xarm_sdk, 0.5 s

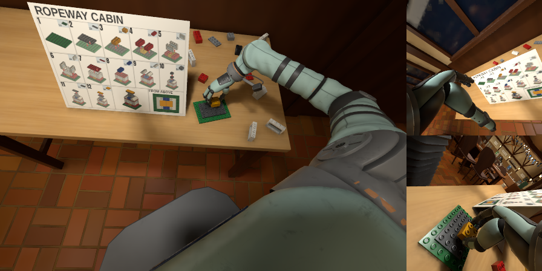R 450 -317 746, -1 2 -100, 25 97 1, 25, tips 13 21 104, 19 58 105, 4 59 105. L 468 3 1179, 0 0 -100, -100 0 0, 81, tips 13 10 103, 18 -89 104, 3 -90 105. Base. Head -30 55. Camera 156 -38 1279, 32 -29 -90, -49 -87 10
right.set_servo_cartesian([449.8, -316.7, 746.3, 179.2, -0.6, 165.5])
right.set_gripper_position(266)
right.move_thumb(12.8, 20.5, 104.4)
right.move_index(18.6, 58.1, 105.3)
right.move_middle(4.0, 58.7, 105.3)
left.set_servo_cartesian([467.8, 3.0, 1178.9, -179.9, 0.1, -89.9])
left.set_gripper_position(850)
left.move_thumb(12.7, 10.3, 103.3)
left.move_index(17.8, -89.0, 104.3)
left.move_middle(3.4, -89.5, 105.2)
base.move(0.0, 0.0, 0.0)
head.move(-30.0, 55.0)

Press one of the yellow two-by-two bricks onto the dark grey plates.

right.set_servo_cartesian([454.2, -309.5, 741.0, 179.0, -0.4, 166.5])
right.set_gripper_position(110)
right.move_thumb(16.5, 53.7, 89.6)
right.move_index(16.9, 34.4, 96.2)
right.move_middle(3.7, 44.7, 100.3)
left.set_servo_cartesian([467.6, 2.8, 1179.0, -179.9, 0.1, -90.0])
base.move(0.1, 0.0, 0.0)
head.move(-29.9, 54.9)
